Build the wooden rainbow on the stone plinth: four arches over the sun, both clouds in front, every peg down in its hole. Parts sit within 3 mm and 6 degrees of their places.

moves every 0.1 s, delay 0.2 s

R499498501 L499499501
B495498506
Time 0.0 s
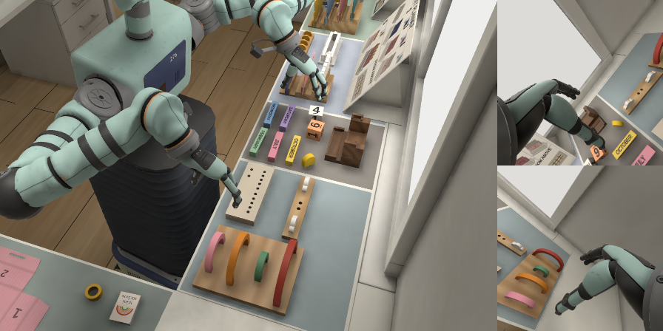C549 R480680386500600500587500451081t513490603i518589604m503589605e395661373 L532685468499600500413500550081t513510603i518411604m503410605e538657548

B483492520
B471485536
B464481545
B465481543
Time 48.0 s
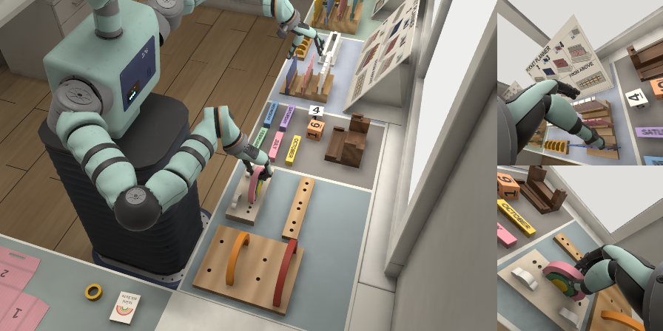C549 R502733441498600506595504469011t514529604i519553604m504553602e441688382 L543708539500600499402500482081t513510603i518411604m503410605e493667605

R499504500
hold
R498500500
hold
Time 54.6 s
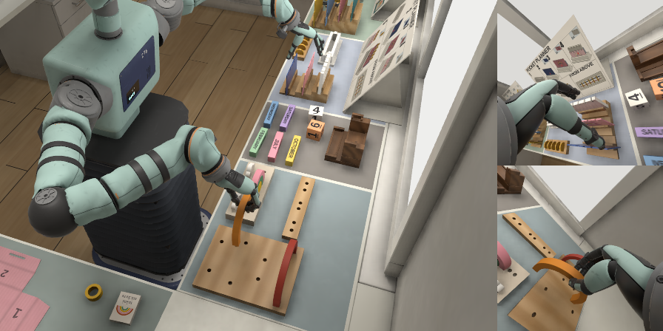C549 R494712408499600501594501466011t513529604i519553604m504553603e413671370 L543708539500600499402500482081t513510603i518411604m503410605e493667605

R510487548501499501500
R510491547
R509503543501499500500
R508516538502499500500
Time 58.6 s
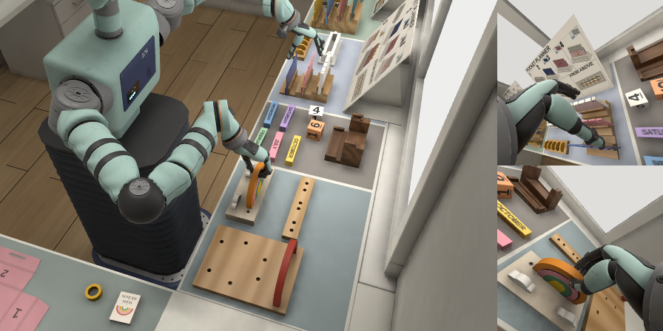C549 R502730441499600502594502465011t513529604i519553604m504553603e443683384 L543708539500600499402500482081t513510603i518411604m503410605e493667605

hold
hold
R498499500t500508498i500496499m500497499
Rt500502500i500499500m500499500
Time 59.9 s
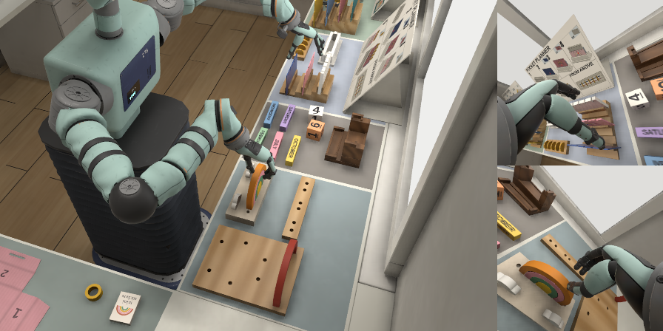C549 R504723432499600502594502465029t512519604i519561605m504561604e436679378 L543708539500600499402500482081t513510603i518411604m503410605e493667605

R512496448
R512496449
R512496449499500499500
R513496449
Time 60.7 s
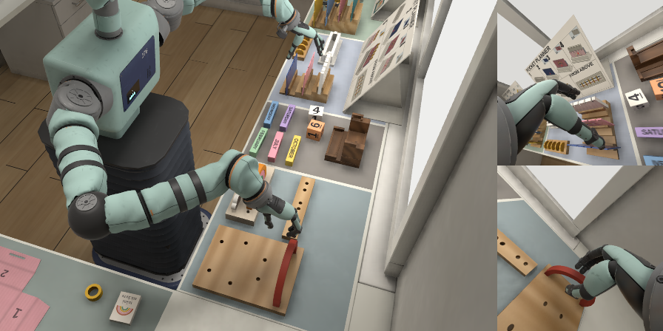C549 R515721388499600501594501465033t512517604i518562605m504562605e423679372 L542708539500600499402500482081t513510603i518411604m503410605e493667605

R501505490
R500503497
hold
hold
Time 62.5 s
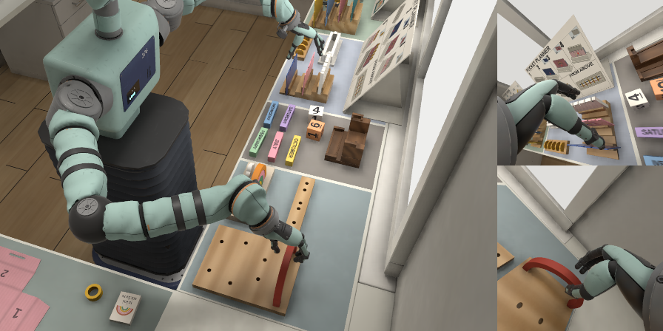C549 R517727378500600500594500465033t512517604i518562605m504562605e423682372 L542708539500600499402500482081t513510603i518411604m503410605e493667605

hold
hold
R499498501
Rt501507500i500497500m500496500
Rt500506501i501497501m499497501
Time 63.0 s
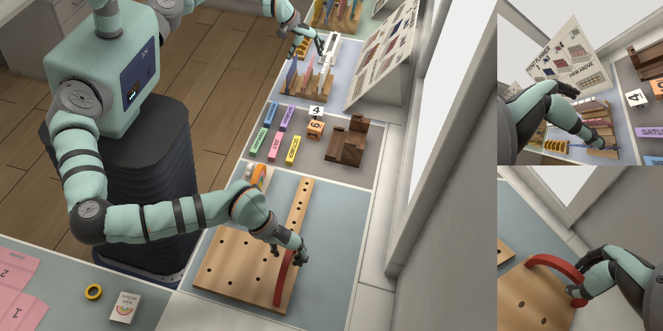C549 R517729377500600500594500465033t512517604i518562605m504562605e422683372 L542708539500600499402500482081t513510603i518411604m503410605e493667605

Rt501511499i501493499m500493498
Rt502512498i501493499m500493498
Rt502512497i500493498m500493497
Rt502511497i499493498m500493497
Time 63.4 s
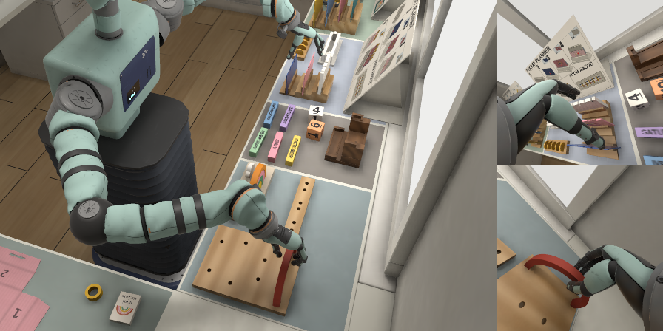C549 R517729378500600500594500465020t513525604i519557605m503557605e422683372 L542708539500600499402500482081t513510603i518411604m503410605e493667605

Rt501511497i499493498m500493497
Rt500511497
Rt500512496m500493497
hold
hold
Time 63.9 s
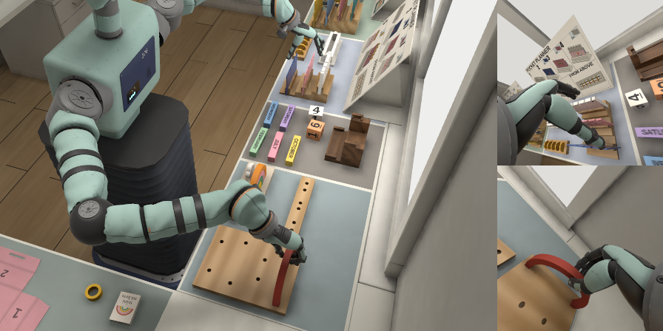C549 R517729378500600500594500466011t513530604i519554604m503553603e422683372 L542708539500600499402500482081t513510603i518411604m503410605e493667605

R499491500
R498483503
R495479517
R491478532501500500500
R489476543501499501500
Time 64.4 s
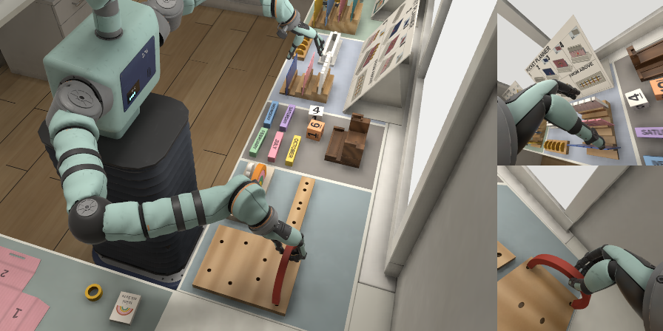C549 R517725379500600500594500466011t513530604i519554604m503553603e422682372 L543708538500600499402500482081t513510603i518411604m503410605e493667605

R487476549
R487479549501500501500
R488480548
R487479548501499501500
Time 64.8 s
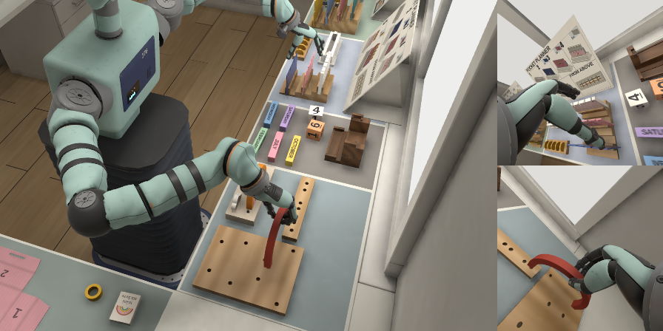C549 R512715398500600501594501466011t514529604i519554604m503553603e423677372 L542708539500600499402500482081t513510603i518411604m503410605e493667605

R486479549
R486480549502499501500
R486482549
R486494548501499502500
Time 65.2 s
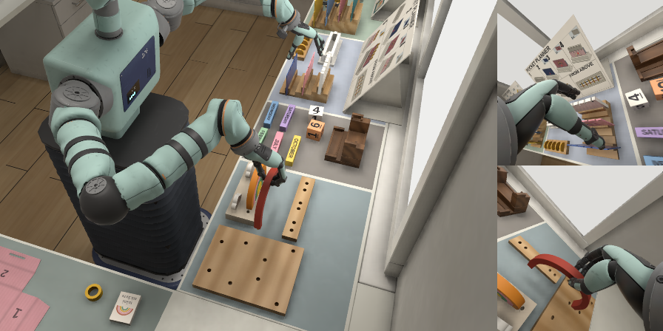C549 R507707420499600502594501467011t514529604i519554604m503553603e430671375 L543708539500600499402500482081t513510603i518411604m503410605e493667605

R488507543
R492519529
R495527515501500500500
R497523506
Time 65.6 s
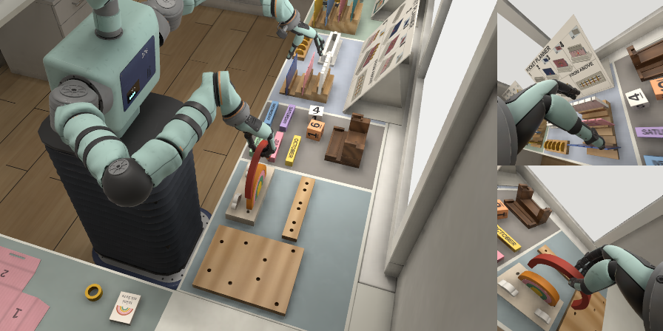C549 R503707440497600503595503468011t514529604i519554604m503553603e440666382 L543708539500600499402500482081t513510603i518411604m503410605e493667605

R498514501
hold
R498500500
hold
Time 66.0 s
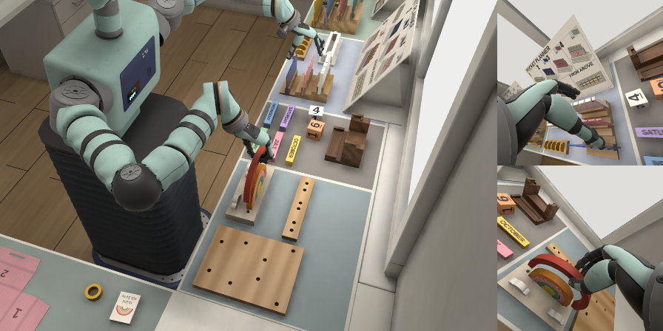C549 R502716442497600504595504468011t514529604i519554604m503553603e443672383 L543708539500600499402500482081t513510603i518411604m503410605e493667605

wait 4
R499499499
hold
R498498499
hold
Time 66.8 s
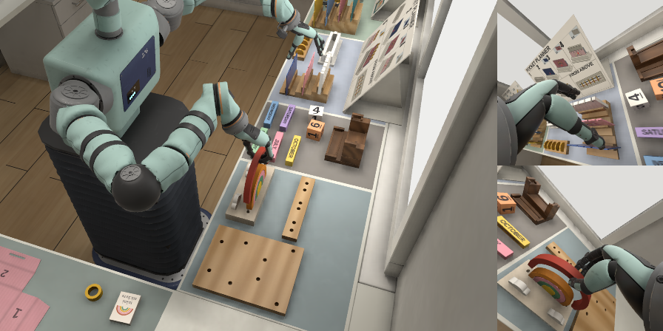C549 R502716442497600504595504468011t514529604i519554604m503553603e443672383 L543708539500600499402500482081t513510603i518411604m503410605e493667605

hold
hold
R498504499501498500500
R497510498501496499500
R498513498
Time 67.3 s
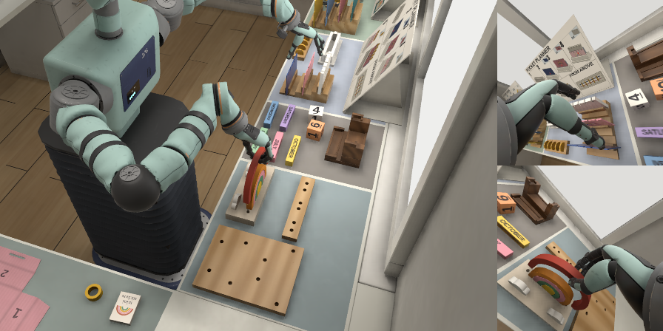C549 R502716442497600504595504468011t514529604i519554604m503553603e442673383 L543708539500600499402500482081t513510603i518411604m503410605e493667605

R498514499
R498511500
R499505500
hold
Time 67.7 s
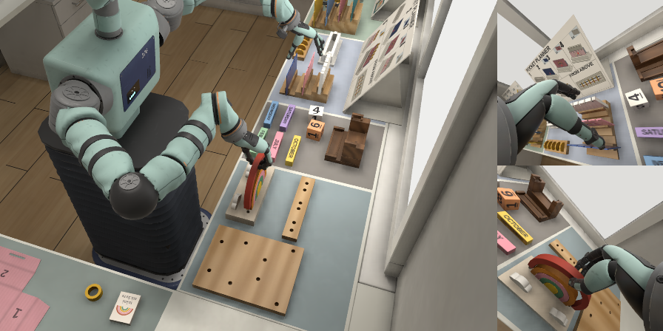C549 R501722441498600504596503471011t514529604i519554604m503553603e441677382 L542708539500600499402500482081t513510603i518411604m503410605e493667605

hold
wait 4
R499499501
R499501501
R499503500
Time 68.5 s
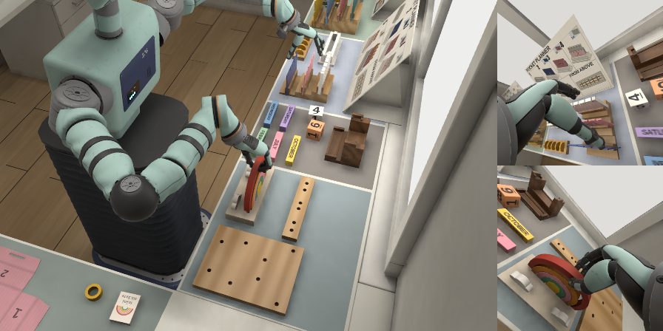C549 R501724441498600504596503471011t514529604i519554604m503553603e441678382 L543708539500600499402500482081t513510603i518411604m503410605e493667605

R498504500
R498504500
R499504500
hold
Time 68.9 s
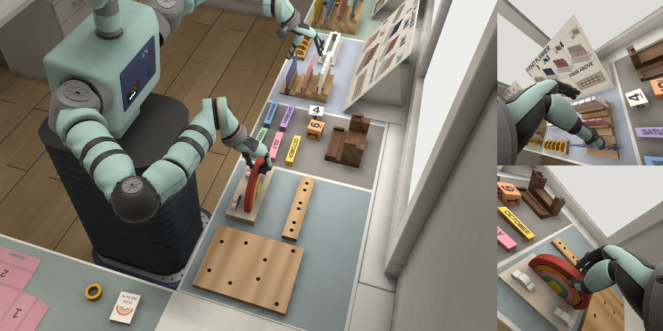C549 R501726441498600504596503471011t514529604i519554604m503553603e441679382 L543708539500600499402500482081t513510603i518411604m503410605e493667605

hold
Rt500511497
Rt500505498i500498499m500497499
Rt500499500i500501500m500501500
R498498500
R498493499t500499500i500502500m500502500
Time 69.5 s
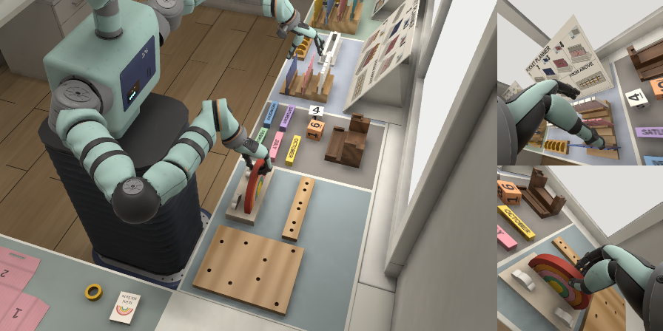C549 R501727441498600504596503471012t513529604i519554604m503553603e441680382 L542708539500600499402500482081t513510603i518411604m503410605e493667605

R497487496t500498500i500502500m500502500
R495482484499501499500t500496500i500504500m500504500
R493479470t500490500i500507501m500507501
R490479459499501499500i499506501m501506502
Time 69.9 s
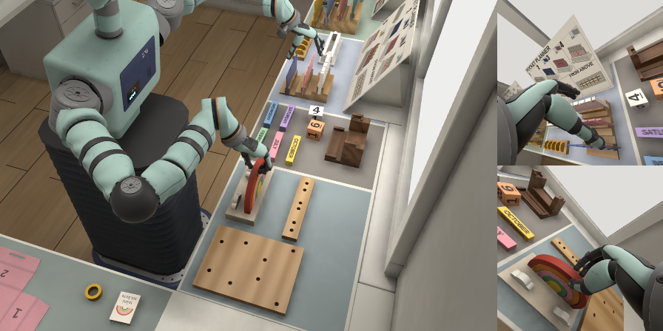C549 R501723440498600504596503471016t513527604i519556604m503555603e438677380 L543708539500600499402500482081t513510603i518411604m503410605e493667605

R489481454499502499500t499493500i499503501
R489481454498503500500
R490481457498503500500
R492485464t500499500m500501500
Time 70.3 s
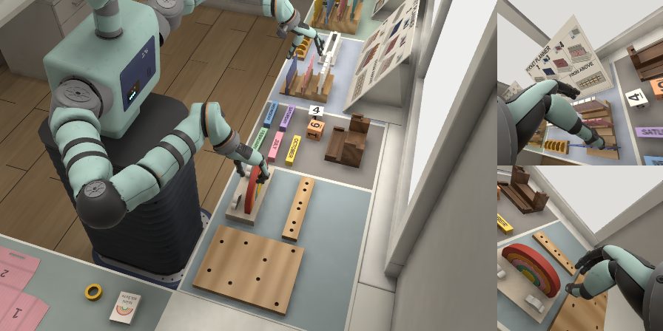C549 R497715421500600503595501468032t513518604i518562605m503562605e422671372 L542708539500600499402500482081t513510603i518411604m503410605e493667605

R493489471499502499500i500501500
R494492480
R496495489499500500500
R498497495
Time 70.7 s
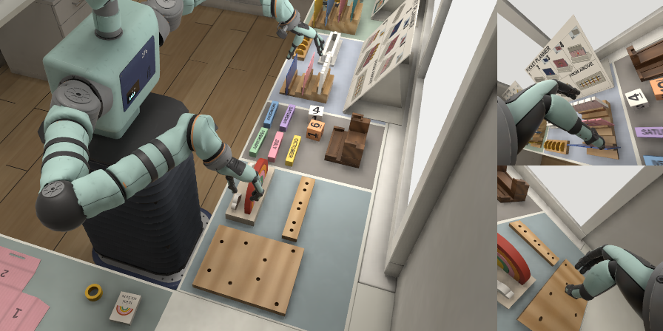C549 R493710408501600501594500466033t513517604i518562605m504562605e412667370 L542708539500600499402500482081t513510603i518411604m503410605e493667605

hold
hold
hold
hold
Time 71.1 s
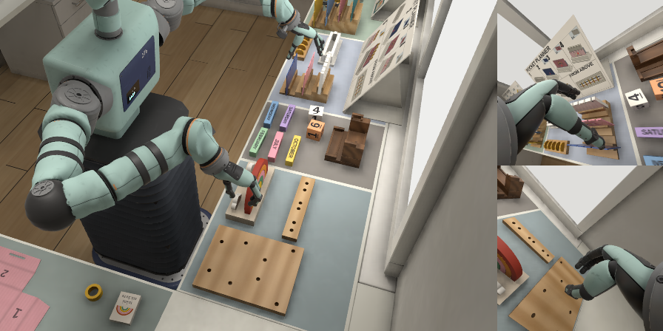C549 R492709404501600500594499466034t513517604i518563605m504563605e409667370 L542708539500600499402500482081t513510603i518411604m503410605e493667605

hold
hold
hold
hold
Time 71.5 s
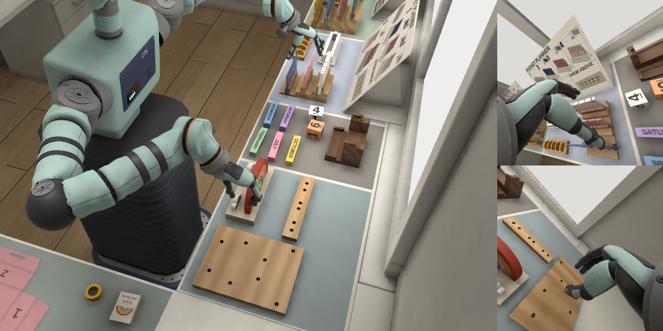C549 R492709404501600500594499466034t513517604i518563605m504563605e409667370 L542708539500600499402500482081t513510603i518411604m503410605e493667605

hold
hold
hold
hold
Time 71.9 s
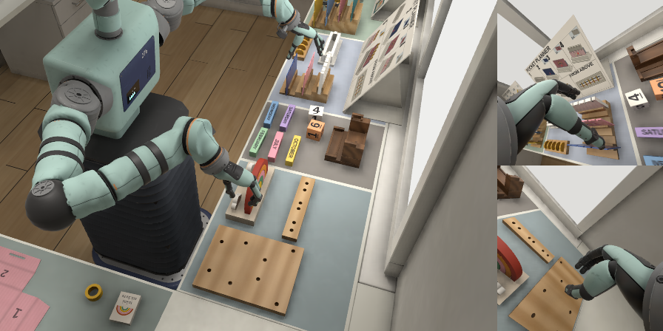C549 R492709404501600500594499466034t513517604i518563605m504563605e409667370 L542708539500600499402500482081t513510603i518411604m503410605e493667605

done
